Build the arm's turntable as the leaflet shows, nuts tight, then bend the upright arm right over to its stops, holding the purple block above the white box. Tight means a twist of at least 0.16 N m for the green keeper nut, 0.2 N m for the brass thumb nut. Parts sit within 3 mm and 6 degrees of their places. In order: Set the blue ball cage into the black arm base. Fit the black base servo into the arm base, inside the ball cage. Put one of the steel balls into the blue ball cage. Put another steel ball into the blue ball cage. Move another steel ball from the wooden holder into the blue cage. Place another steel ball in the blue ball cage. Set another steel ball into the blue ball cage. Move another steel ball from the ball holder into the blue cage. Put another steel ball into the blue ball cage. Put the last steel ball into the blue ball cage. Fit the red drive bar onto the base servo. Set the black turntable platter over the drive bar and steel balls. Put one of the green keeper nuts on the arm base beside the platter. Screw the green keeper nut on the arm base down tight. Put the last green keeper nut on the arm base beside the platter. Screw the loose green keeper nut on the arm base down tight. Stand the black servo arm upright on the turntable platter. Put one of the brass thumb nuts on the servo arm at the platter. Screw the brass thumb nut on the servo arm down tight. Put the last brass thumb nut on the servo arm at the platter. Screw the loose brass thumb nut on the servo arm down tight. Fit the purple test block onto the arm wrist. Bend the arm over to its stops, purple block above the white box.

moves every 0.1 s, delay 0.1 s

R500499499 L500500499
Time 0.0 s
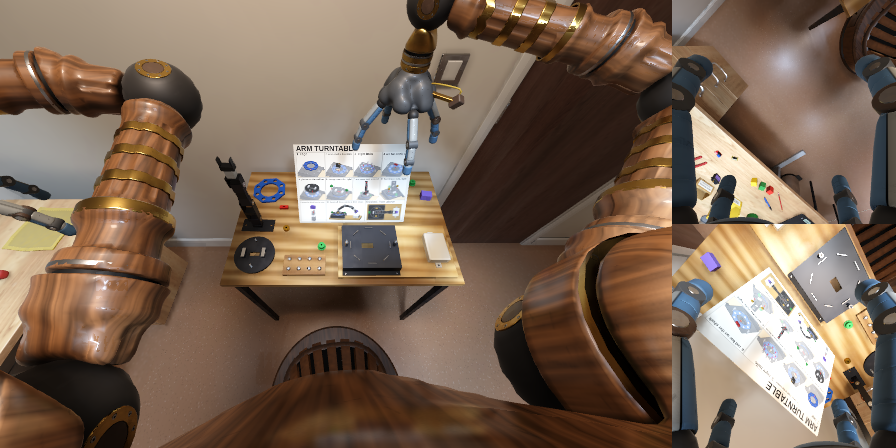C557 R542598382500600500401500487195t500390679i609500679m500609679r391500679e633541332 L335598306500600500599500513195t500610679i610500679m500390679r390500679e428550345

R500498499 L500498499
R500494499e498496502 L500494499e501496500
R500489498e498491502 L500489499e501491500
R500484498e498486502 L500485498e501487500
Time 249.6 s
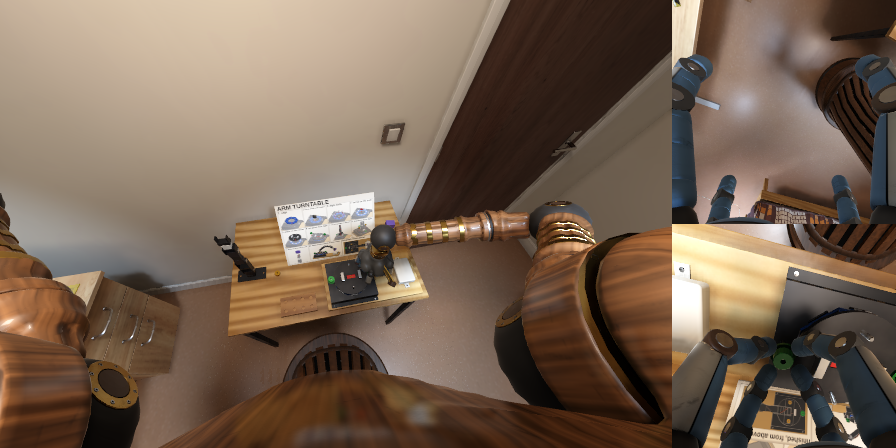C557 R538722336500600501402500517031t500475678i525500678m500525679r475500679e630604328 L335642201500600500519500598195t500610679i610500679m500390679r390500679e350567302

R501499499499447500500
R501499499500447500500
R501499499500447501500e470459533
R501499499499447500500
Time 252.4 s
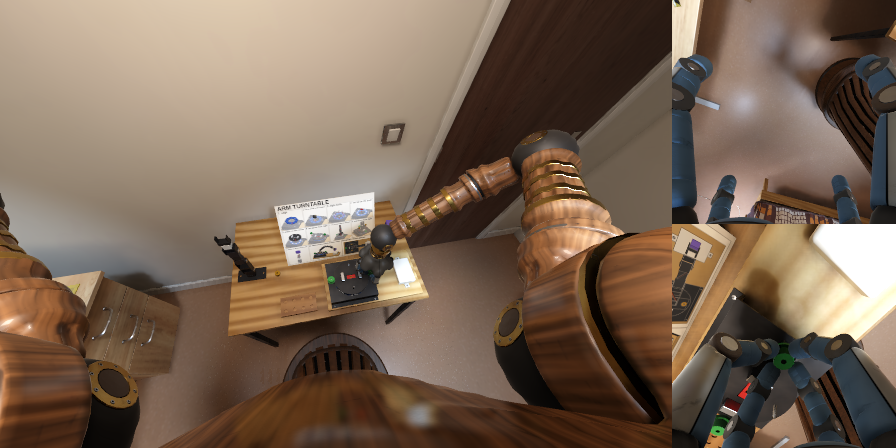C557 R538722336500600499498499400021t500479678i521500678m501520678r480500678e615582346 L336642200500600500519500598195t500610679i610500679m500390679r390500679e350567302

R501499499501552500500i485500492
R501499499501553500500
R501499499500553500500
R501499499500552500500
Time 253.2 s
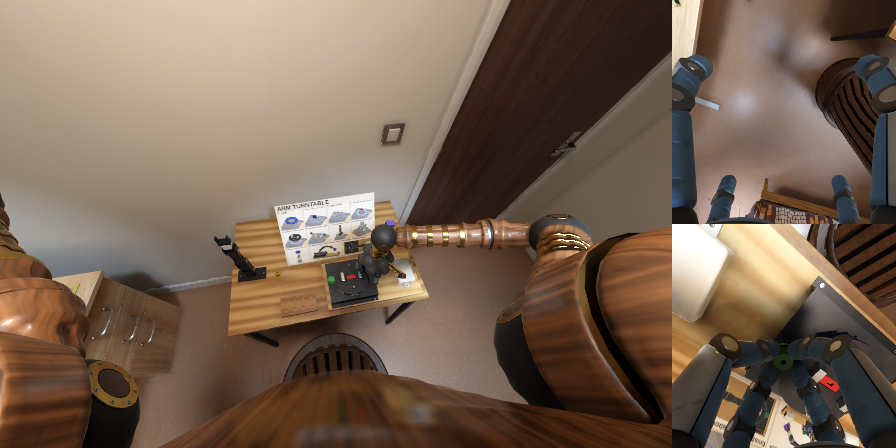C557 R538722336499600500401499515019t500480678i520500678m500519678r481500678e635621311 L335642200500600500519500598195t500610679i610500679m500390679r390500679e350567302

R501499499500552499500
R501499499500553499500
R501499499500553500500
R501499498500552500500
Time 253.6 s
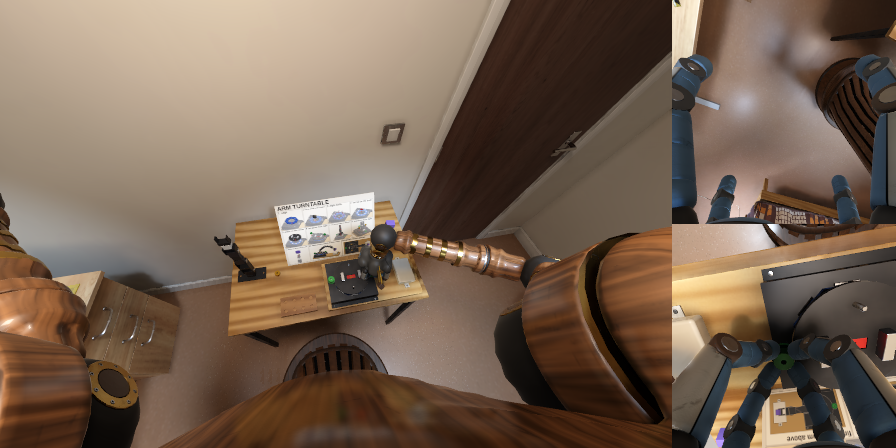C557 R538722336499600499443500582019t500480678i520500678m500519678r481500678e632639292 L335642200500600500519500598195t500610679i610500679m500390679r390500679e350567302

R501499498500552499500
R501499498500552499500
R501499498501552499500
R501499498501552499500
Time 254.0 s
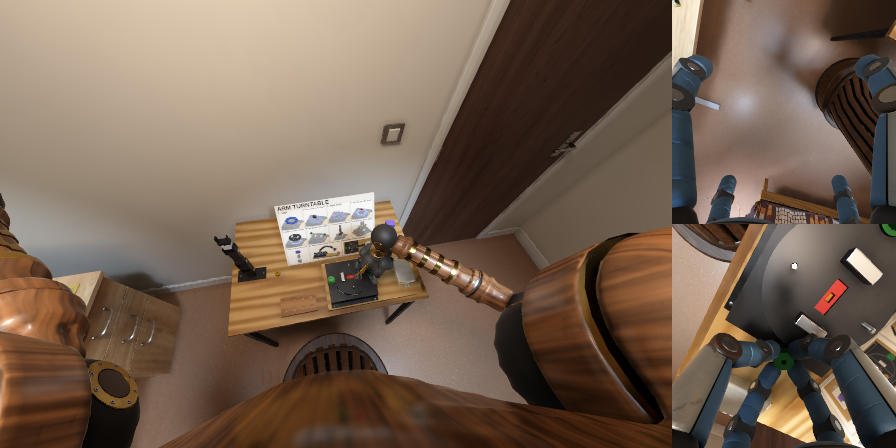C557 R538722336500600500519500598019t500480678i520500678m501519678r481500678e622654274 L335642201500600500519500598195t500610679i610500679m500390679r390500679e350567302

R501499498500553500500
R500499499500553500500
R500499499500552499500
R500499498500551499500
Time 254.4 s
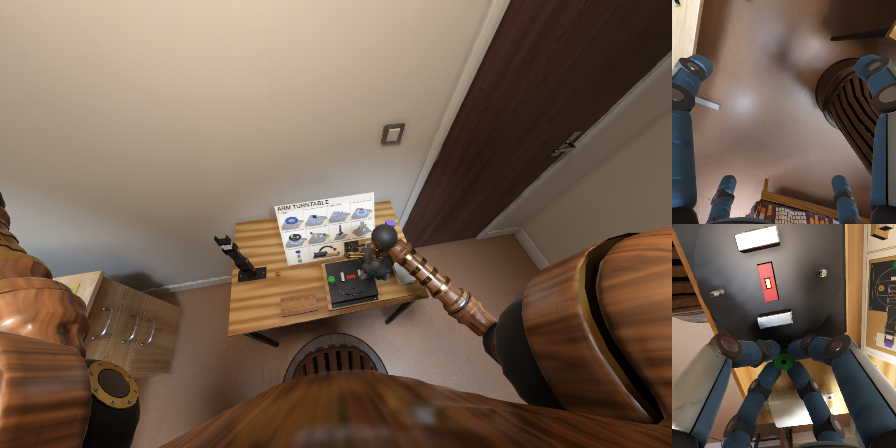C557 R538722336499600500584501554019t500480678i520500678m501519678r481500678e608665260 L336642201500600500519500598195t500610679i610500679m500390679r390500679e350567302

R500499499500549500500
R500499499500547500500
R500498499500542499500e491504496
R500498499500535499500e507498507
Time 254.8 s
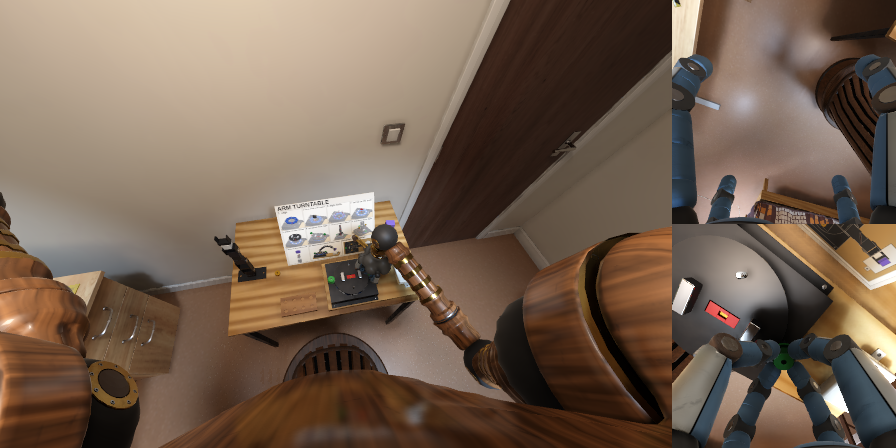C557 R539722336500600500599500486019t500480678i520500678m500519678r481500678e599669253 L336642201500600500519500598195t500610679i610500679m500390679r390500679e351567302

R501499499500523500500e509497508
hold
Ri486500493m498487493r514498492
R501498499501500500500t500507496i491500495m498491495r510498494
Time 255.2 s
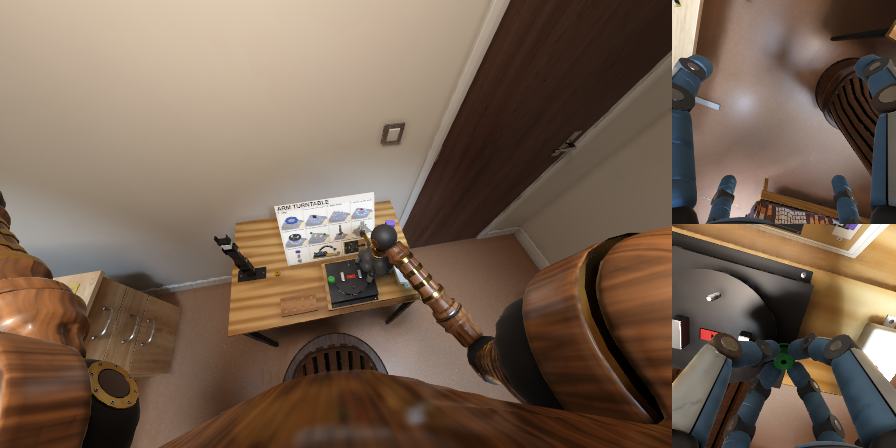C557 R538722336500600499594500466019t500480678i520500678m500519678r481500678e601668255 L336641201500600500519500598195t500610679i610500679m500390679r390500679e350567302

hold
Rt500506497i492499496m499492496r510499495
R500499499500497500500t500503498i496500498m500496498r505500498e504498507
R500499499500492500500t500500499i501500500m501500500r500501500e514493514
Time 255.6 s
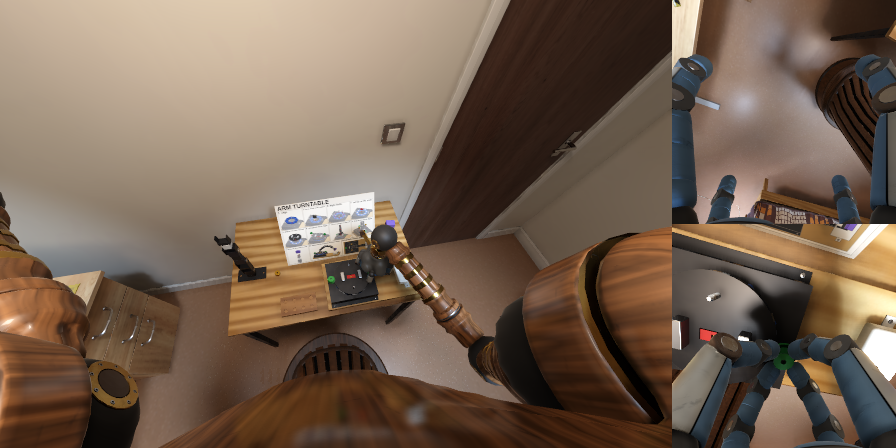C557 R538722336500600500595500467020t500480678i520500678m500519678r480499678e603667256 L336642201500600500519500598195t500610679i610500679m500390679r390500679e351567302

R500499499500483500500t500499500m500501500r499500500
R501499499500473500500t500498500i501499500m500501500r498500500
R501500499500462501500t500498500i502499499m500502499
R501500499500453501500t500498500r498500500
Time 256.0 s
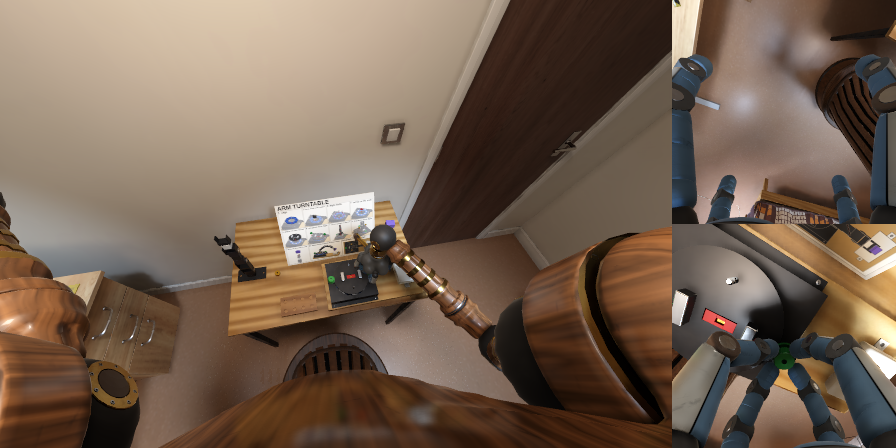C557 R538722336500600500600500498024t500478678i522501678m499521679r479499678e609664261 L336642201500600500519500598195t500610679i610500679m500390679r390500679e351567302

R501500500500448501500e534473538
R502499500500447500500i501500500
R502499500500451501500
R501499499499455501500t500499501i501500501m501502501r498500500
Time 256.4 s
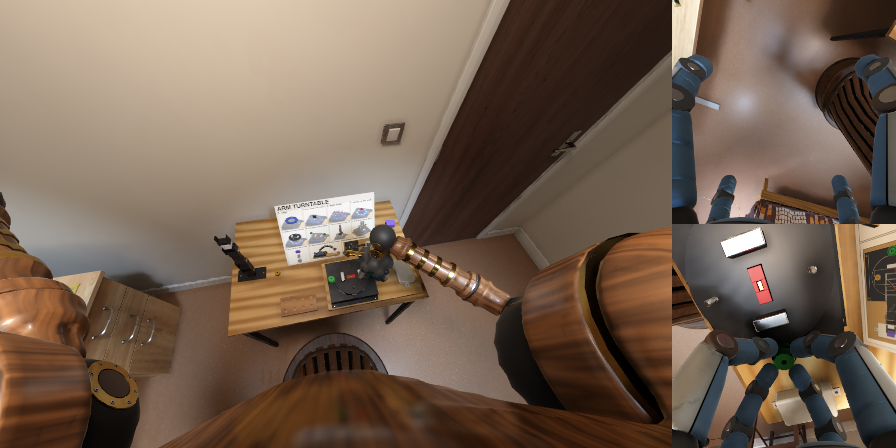C557 R538722336501600500566499575027t500476678i524500677m499523678r477499678e626649280 L335641201500600500519500598195t500610679i610500679m500390679r390500679e350567302

R501500499499456501500i501500501e515476528
R501500499500452501500t500499501i502500501m500503501r498501500
R501499499500449501500t500499500
R501499499500448501500
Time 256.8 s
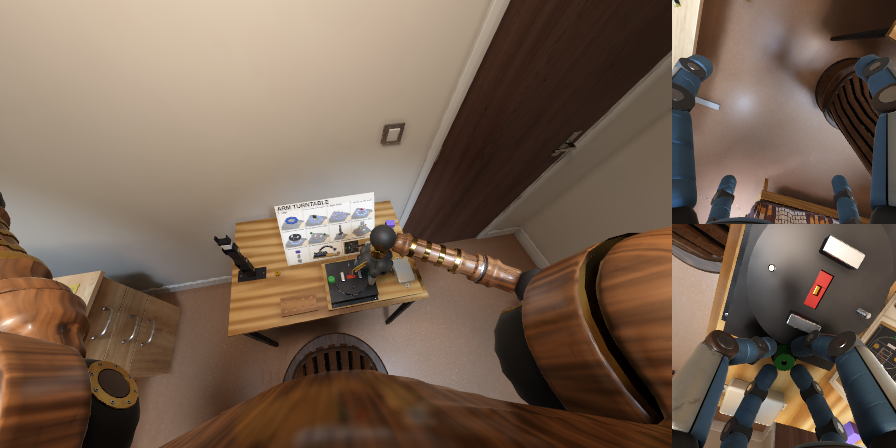C557 R538722336500600500509500600030t500475679i525500678m500525679r475500678e631641291 L335642201500600500519500598195t500610679i610500679m500390679r390500679e350567302

R502500499500447501500
R502499500500447500500
R501499499499447500500
R501499499499447500500e494457544
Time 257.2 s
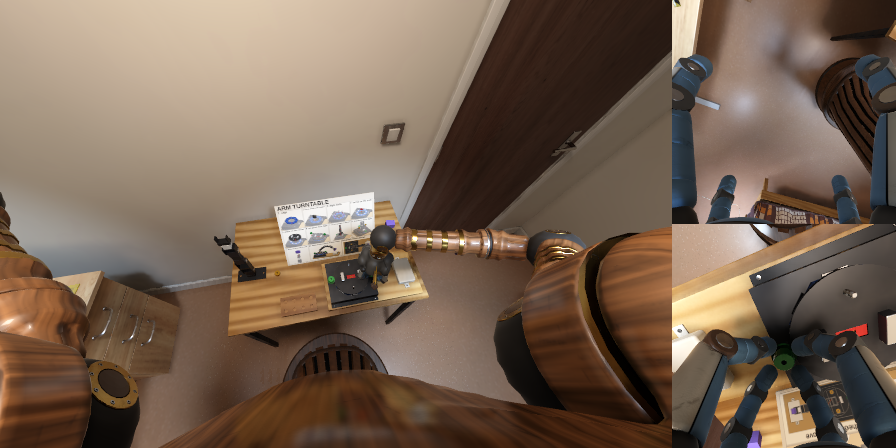C557 R538722336501600500426500568032t500474679i526500678m500526679r475500678e634619314 L335642201500600500519500598195t500610679i610500679m500390679r390500679e350567302

R501499499500447501500
R501499500500447501500
R501499500499447500500
R501499499499448500500e476459538
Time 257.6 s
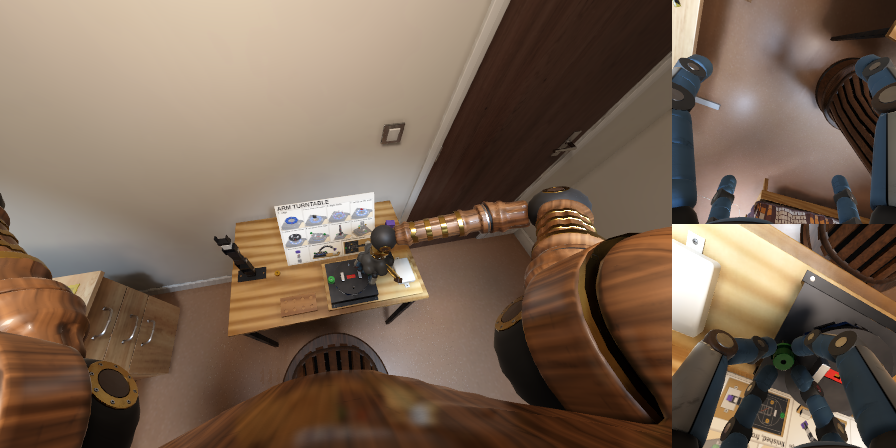C557 R538722336500600500400500493032t500474679i526500678m500526679r475500678e629600331 L335641200500600500519500598195t500610679i610500679m500390679r390500679e350567302

R501500499500448500500
R501499499500447500500
R501499499499447500500
R502499499499447500500e462461530
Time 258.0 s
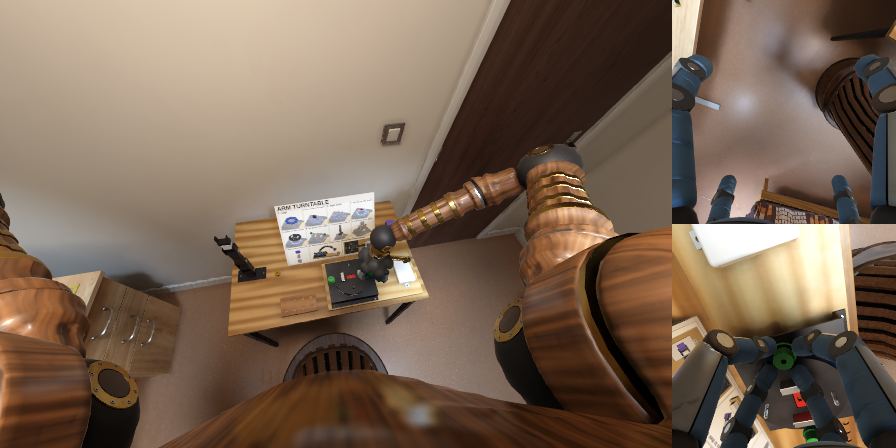C557 R538722336500600500436500423032t500474679i526500678m500526679r475500678e616584346 L335642200500600500519500598195t500610679i610500679m500390679r390500679e350567302

R502499499500448500500
R501499499500451500500e474478516
R501499499500454500500e490491506
R502500499500459500500e497497502
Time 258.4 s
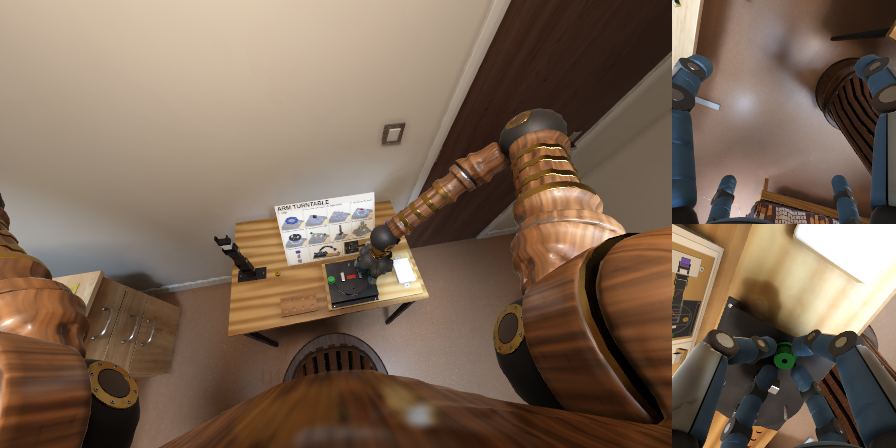C557 R538722336500600500507500400032t500474679i526500678m500526679r475500678e606574353 L336642200500600500519500598195t500610679i610500679m500390679r390500679e351567301

R502500500500466500500e498499501
R501500499500480500500e498500501
R500499499500493500500
hold
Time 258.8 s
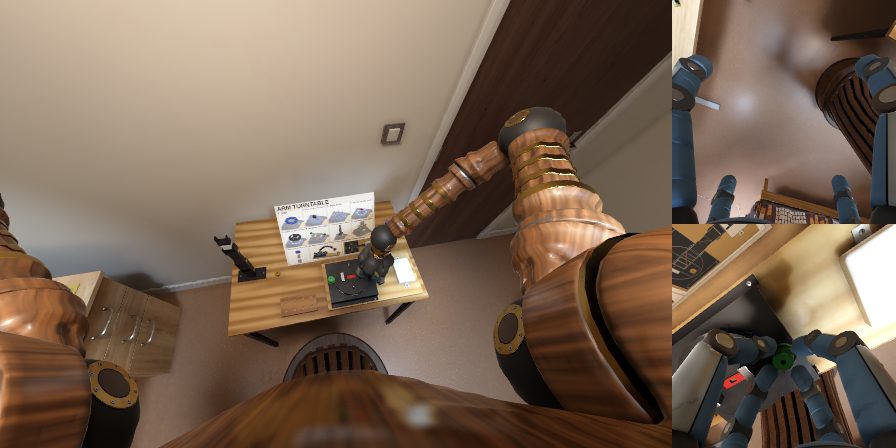C557 R538722336500600500540500408032t500474679i526500678m500526679r475500678e604573353 L336641200500600500519500598195t500610679i610500679m500390679r390500679e350567302

hold
R501500499500502501500t500502500i499500500m500498500r501500500e507506496
R502500499500504501500t500505500i496500500m500495500r504500500e513509493
R502500499500508500500e513510493
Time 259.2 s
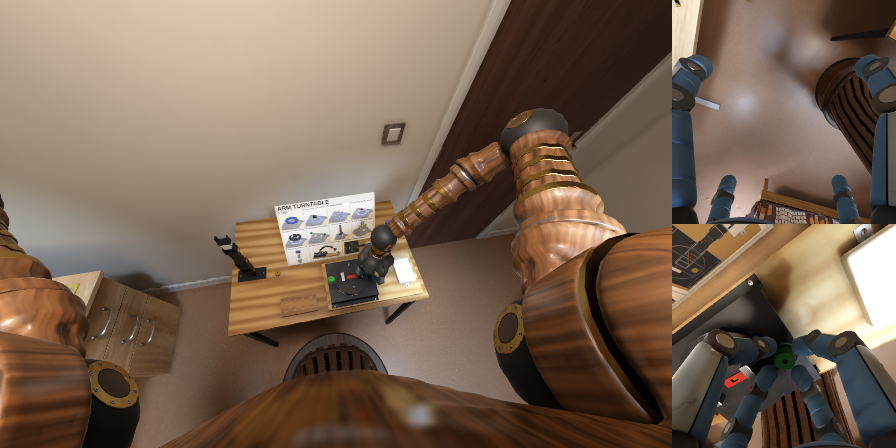C557 R538722336500600500537500407028t500477679i525500679m500524679r476500678e608575351 L336641200500600500519500598195t500610679i610500679m500390679r390500679e350567301

R502500499500513500500t500504500i496500500m500495500r504500500
R500500499500521500500t500501499i499500499m500498499r501500499
R501500499500530500500t500504498i494500497m500493497r506500497
R501500499500541500500t500509495i488500493m500487492r512499493
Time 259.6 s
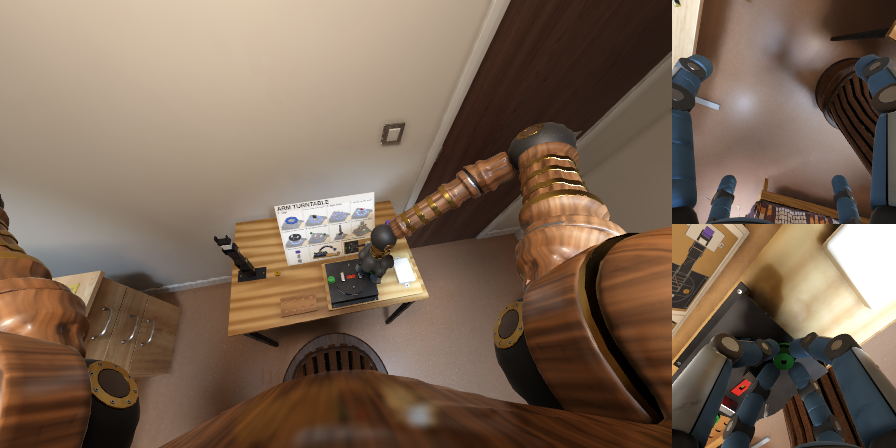C557 R538722336500600500506500400022t500479678i521500678m500521679r479501678e615582346 L336642200500600500519500598195t500610679i610500679m500390679r390500679e350567301

R501500499500549500500t500511494i484501492m499484491r515499492
R501500499500552500500
R501499499500552500500i486500493r514500493
R501499499501552500500i487500493
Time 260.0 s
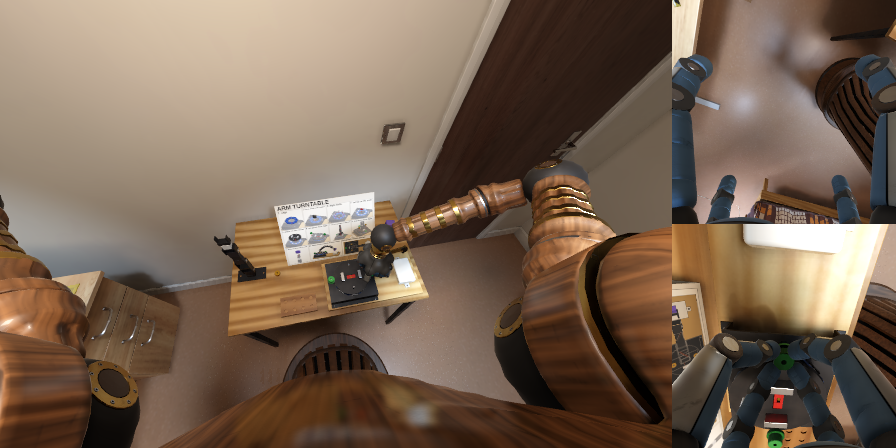C557 R538722336500600499442499418019t500480678i519500677m500519678r481500677e625594337 L336641200500600500519500598195t500610679i610500679m500390679r390500679e350567301

R501499499501553500500
R501499499500553500500r514500492
R501499499500552500500
R501499499500552500500
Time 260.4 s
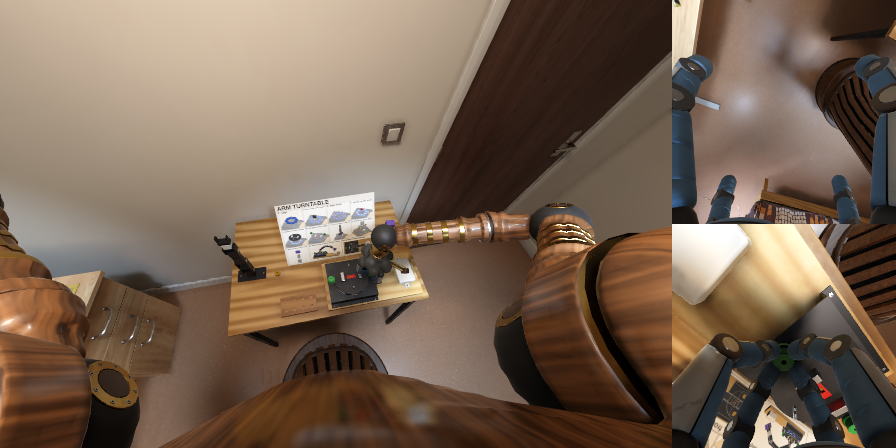C557 R538722336500600500400499495019t500481678i519500677m500519678r481500677e634616316 L335641200500600500519500598195t500610679i610500679m500390679r390500679e350567302

R501499499500553500500
R501499499500553499500
R501499499500552499500
R501499499501552500500
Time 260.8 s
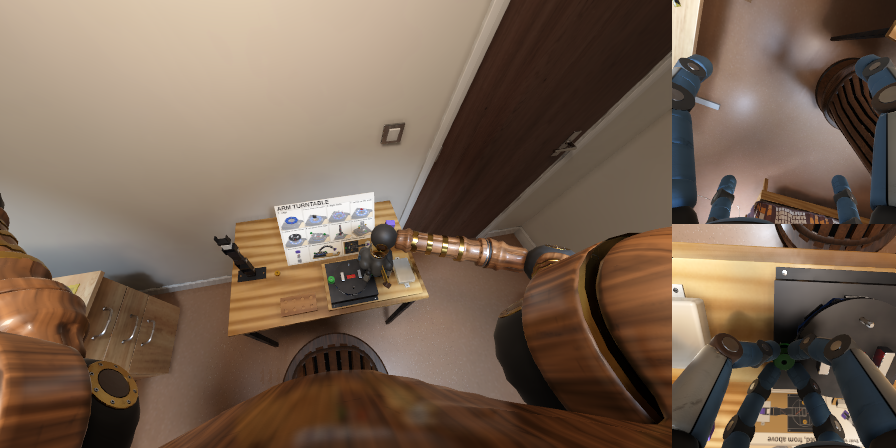C557 R538722336500600499427500569019t500481678i520500677m500519678r481500677e633634297 L335641200500600500519500598195t500610679i610500679m500390679r390500679e350567302

R501499499501552500500
R501499499500553499500
R501499499500553499500
R501499499500552500500
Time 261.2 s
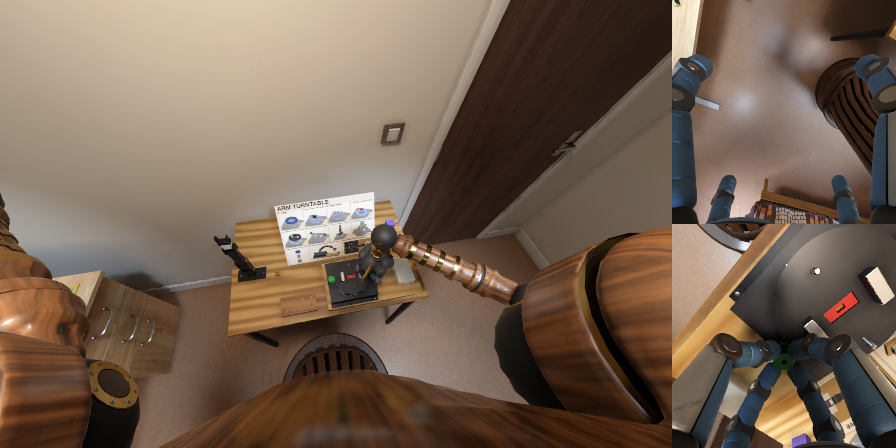C557 R538722336500600499489501599019t500481678i520500677m500519678r481500677e628646283 L335641201500600500519500598195t500610679i610500679m500390679r390500679e350567302

R501499499500552500500
R501499499500552499500
R500499499500552499500
R500499499500553499500
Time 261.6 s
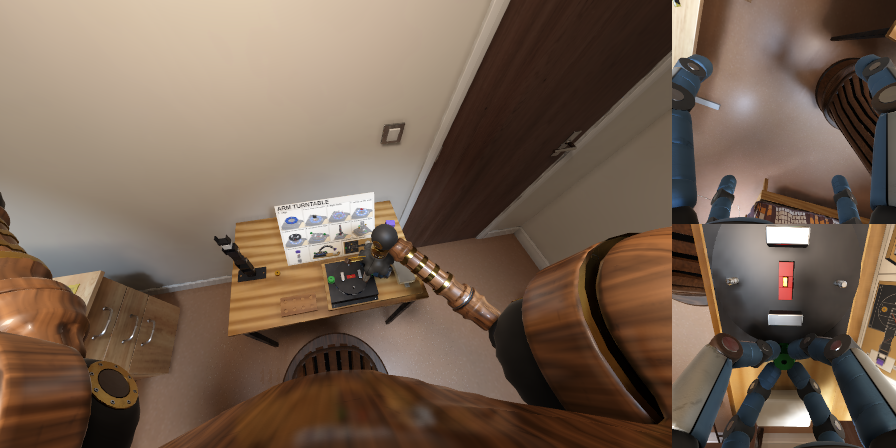C557 R538722336499600499571501570019t500481678i520500677m500519678r481500677e612662263 L336641201500600500519500598195t500610679i610500679m500390679r390500679e350567302

R501499499500552499500
R501499499500549499500
R501499499500547499500
R501499499500542500500e491503496
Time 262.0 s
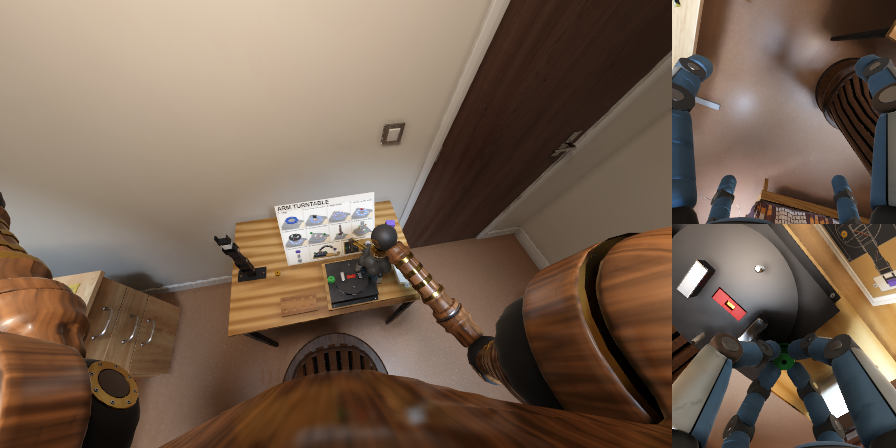C557 R538722336500600499599500510019t500480678i520500677m500519678r481500677e602668255 L336642201500600500519500598195t500610679i610500679m500390679r390500679e351567302

R501499499500536500500e507497506
R501499499500523500500e508497508
R501498499500509500500
Rt500509495m499487492r513500493
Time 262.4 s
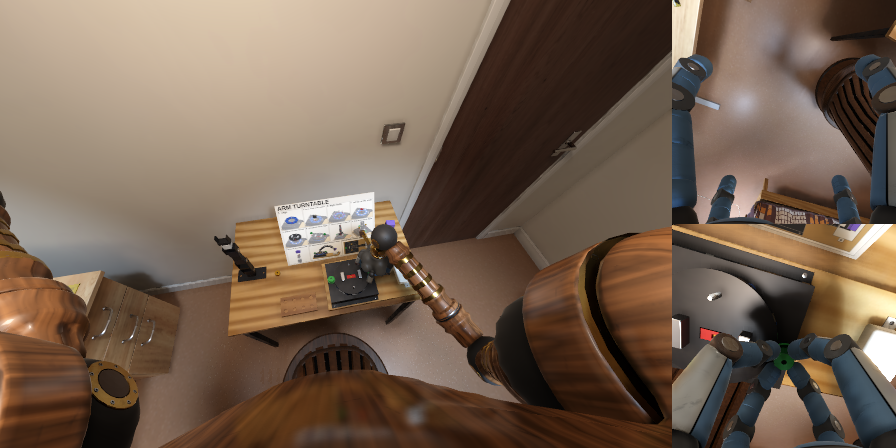C557 R538722336500600499594500466019t500480678i520500677m500519678r481500677e601668255 L336641201500600500519500598195t500610679i610500679m500390679r390500679e351567302

Rt500506497i492500496m499491495r509501496
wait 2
Rr509500495
R501498499
hold
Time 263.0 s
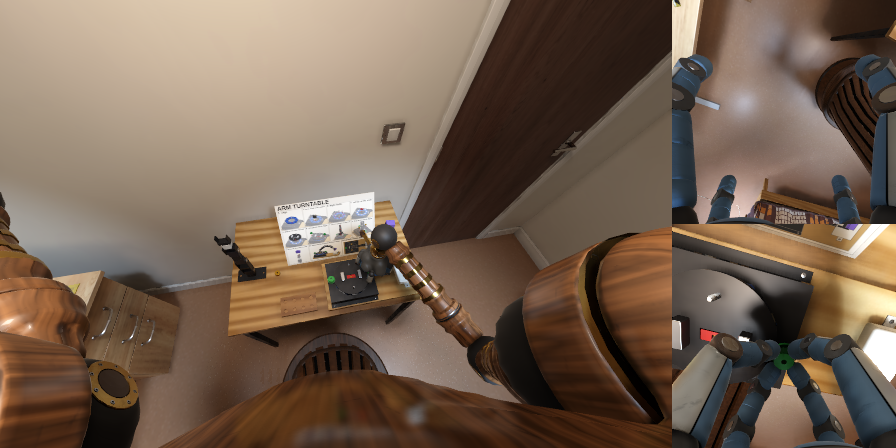C557 R538722336500600499594500466020t500480678i520500678m500520678r481500677e601668255 L336641201500600500519500598195t500610679i610500679m500390679r390500679e351567302

hold
R501498499501496500500t500504498i494500497m499494497r506500497e509495508
R501499499501490500500t500501499i499500499m500499499r501500499e519490516
R501499499500480500500t500499500i501500500m500501500r499500500
R501499499500470500500t500499500i501499500m501501500r499501500
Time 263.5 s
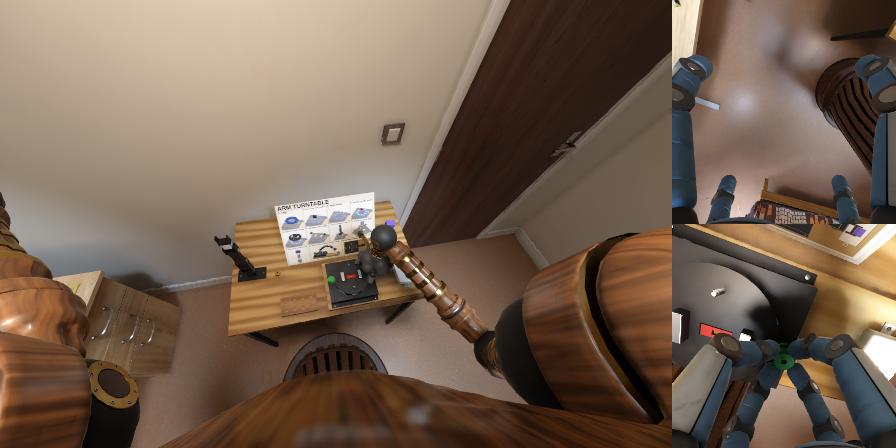C557 R538722336500600500598500482022t500479678i521501678m499521678r480499678e608665260 L336642201500600500519500598195t500610679i610500679m500390679r390500679e351567302

R501499499500459500500t500498500i502499500m501502500r498501500
R501499499500451500500t500498500i502499500r498501500
R501500500500448501500m500502500
R501500500500448501500t500498500
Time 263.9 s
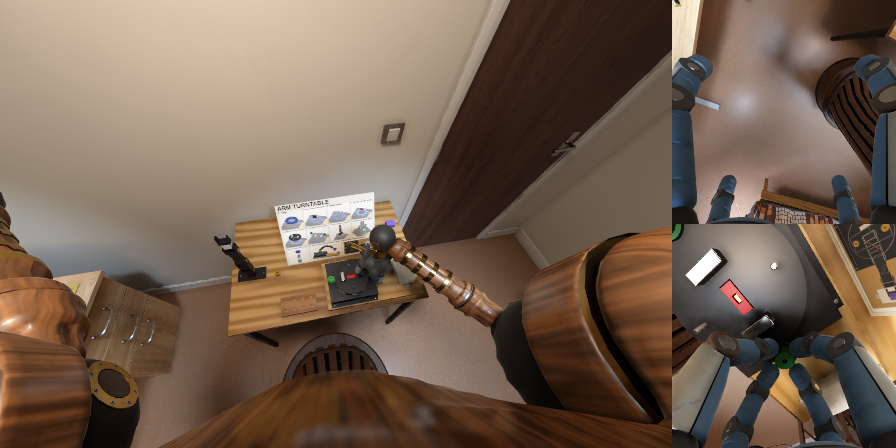C557 R538722336501600500587499550026t500477678i523500678m500523678r477500678e621655273 L336642201500600500519500598195t500610679i610500679m500390679r390500679e351567302

R501499499499451501500i501500500m500502500r498500500
R501499499499455501500i502500501r498500501e519474531
R502500499500455501500t500499501m500502501r498500501
R501500499500452501500
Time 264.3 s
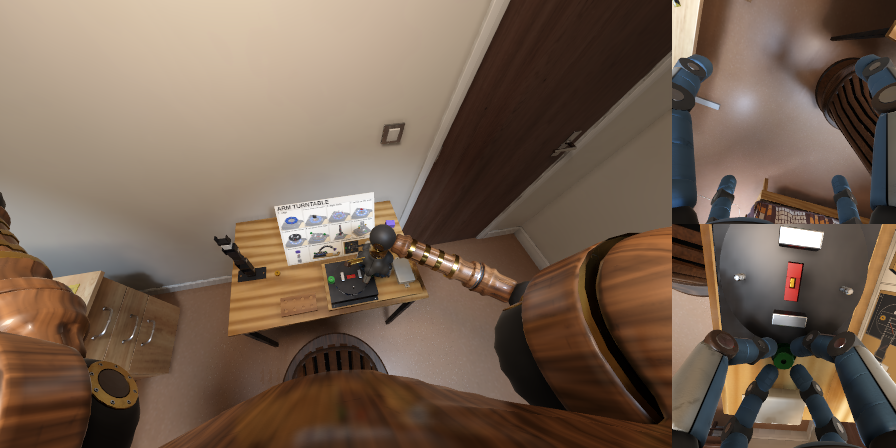C557 R538722336501600500532499595030t500475678i525500679m500525678r476500678e630643288 L335642201500600500519500598195t500610679i610500679m500390679r390500679e350567302

R501499499500449501500
R501499499499447500500r499500500
R502500499499447500500
R501500500499447501500
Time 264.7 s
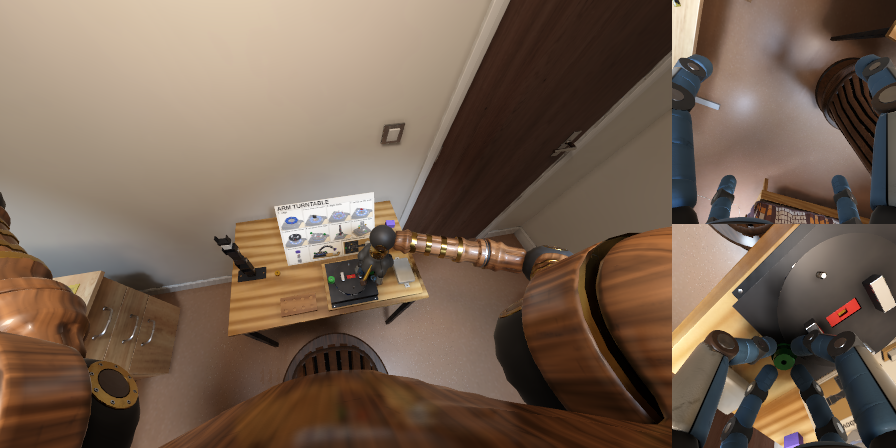C557 R538722336501600500463500593031t500475679i525500679m500526679r475500679e634630302 L335642201500600500519500598195t500610679i610500679m500390679r390500679e350567302

R501499499499447501500
R501499499500447501500
R502499499500447500500
R502499499500447500500e484457541
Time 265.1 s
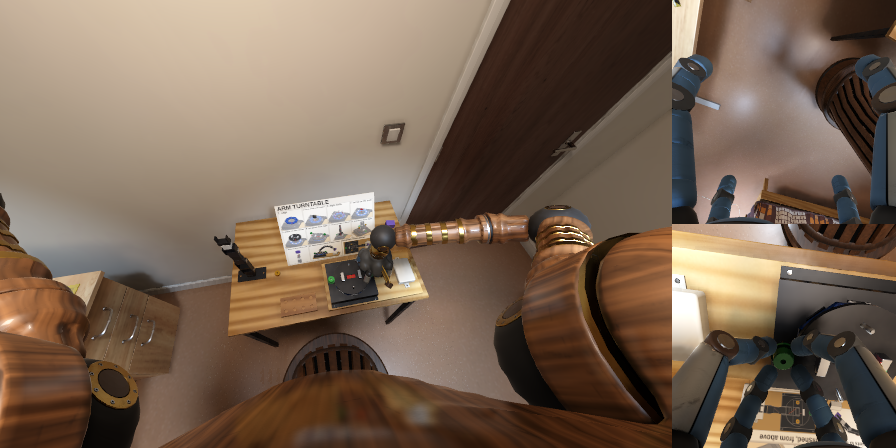C557 R538722336500600501407500537031t500475679i525500679m500526679r474500679e633613320 L335642201500600500519500598195t500610679i610500679m500390679r390500679e350567302

R501499500499447500500
R501499500499448500500
R501499500500448500500
R501499499499447501500
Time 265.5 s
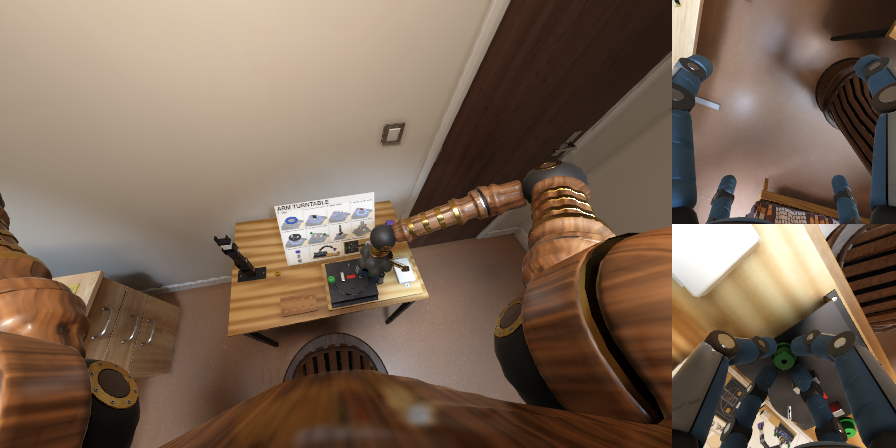C557 R538722336500600501414501449031t500475679i525500679m500526679r474500679e622591340 L335641200500600500519500598195t500610679i610500679m500390679r390500679e350567302

R501499498499447500500e464460532
R501499499500447500500
R501499500500449500500
R501499500500452500500e477482513
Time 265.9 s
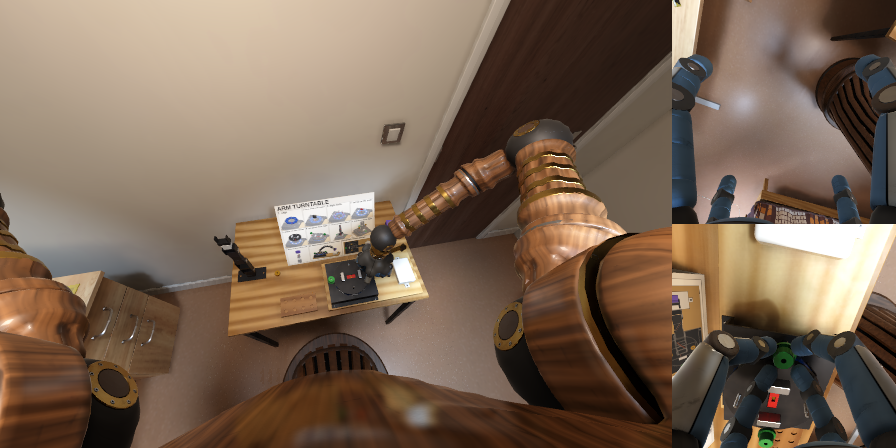C557 R538722336500600501468501405031t500475679i525500679m500526679r474500679e610578350 L335642200500600500519500598195t500610679i610500679m500390679r390500679e350567302

R501499499500455500500e494496503
R502500498499461500500e499501500
R502500499500470500500e500501500
R501500499500484500500
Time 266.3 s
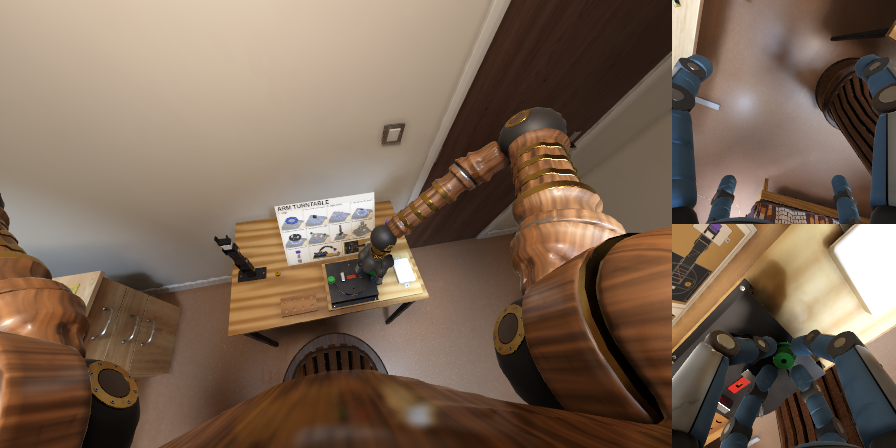C557 R538722336500600500531500405031t500475679i525500679m500526679r474500679e605574353 L336642200500600500519500598195t500610679i610500679m500390679r390500679e350567302

hold
hold
hold
hold
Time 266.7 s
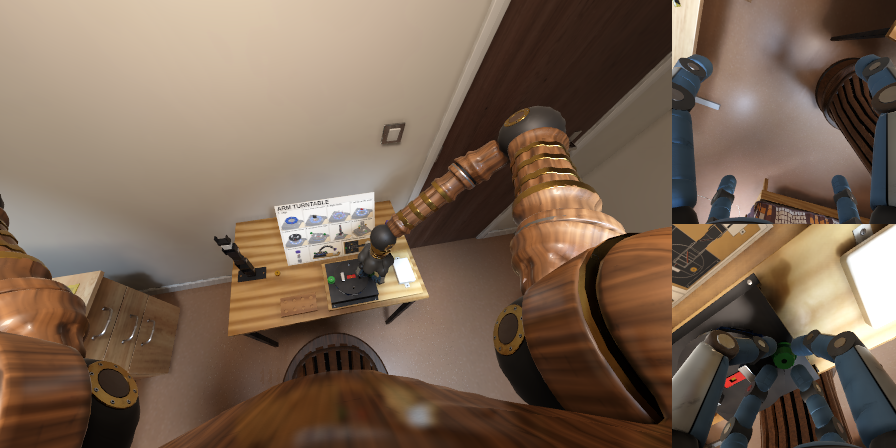C557 R538722336500600500539500408031t500475679i525500679m500526679r474500679e605573353 L336641200500600500519500598195t500610679i610500679m500390679r390500679e350567301

hold
R501500499
hold
R501500500
hold
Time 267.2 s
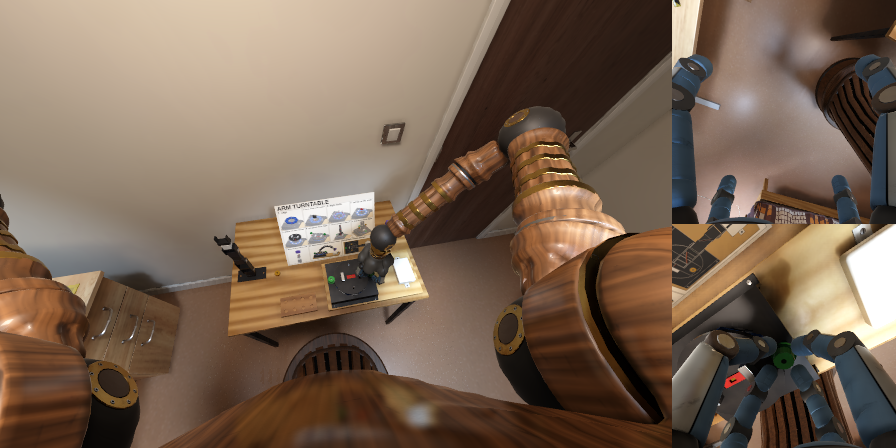C557 R538722336500600500539500408031t500475679i525500679m500526679r474500679e605573353 L336641200500600500519500598195t500610679i610500679m500390679r390500679e350567301

R501500499
Rt500502500i499500500m500498500
R501500499500501501500t500506500i495500500m500495500r504500500e506504497
R501500499500503501500m500494500e512510493
R502500499500506500500i495500500r505500500e511511493
